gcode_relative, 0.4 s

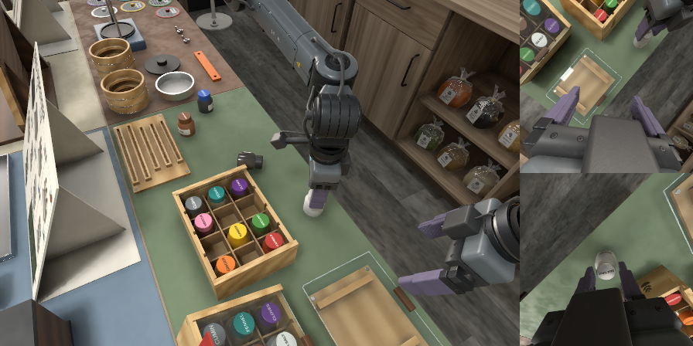R 285 55 862, 0 0 -100, 97 25 0, 44. L 430 228 969, -11 -41 -91, -97 25 0, 94. Base. Camera 711 61 1415, -61 -19 -77, -31 95 1

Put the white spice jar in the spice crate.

T1 G91 G1 X0.2 Y0.1 Z-5.9 A-0.1 B0.2 C-0.1 S40.0
